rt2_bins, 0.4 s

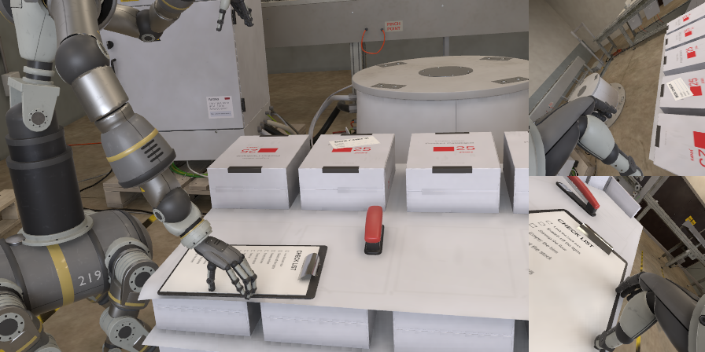R 202 -657 614, 0 0 -100, 63 -78 0, 70, tips 13 -2 104, 18 81 105, 3 81 105, -11 81 102, -23 80 90. L 590 -95 1047, 0 0 -100, -100 0 0, 81, tips 13 10 103, 18 -89 104, 3 -89 105, -11 -90 102, -24 -88 86. Camera -294 -1655 1222, 48 81 -33, 84 -54 -9

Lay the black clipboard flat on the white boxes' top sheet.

0 132 133 128 128 128 128 36 128 128 128 128 128 128 129 127 128 128 128 128 128 128 128 128 128 128 128 128 128 0 128 128 128 128 128 128 128 128 128 128 128 128 128 128 128
